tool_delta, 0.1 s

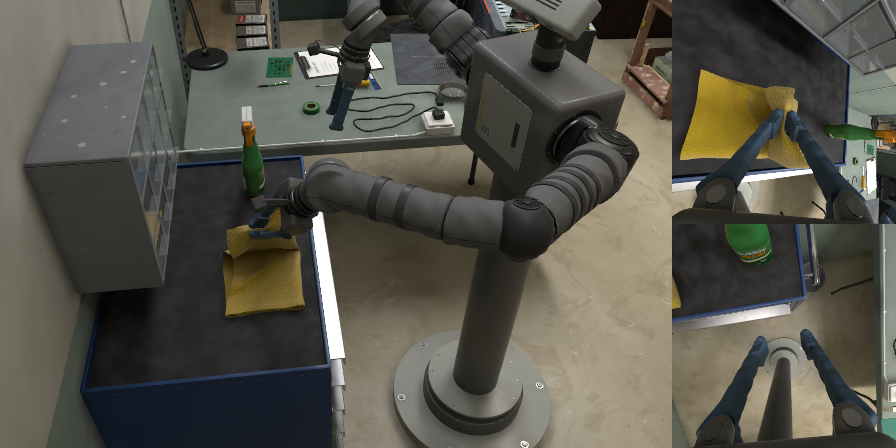R -3 843 1320, -25 97 -3, -12 0 99, 52. L -162 882 959, -60 73 33, -10 -48 87, 4. Camera 1116, 0 67 74, 100 0 0

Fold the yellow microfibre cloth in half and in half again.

R500500500500500500500 L496440506486500491496
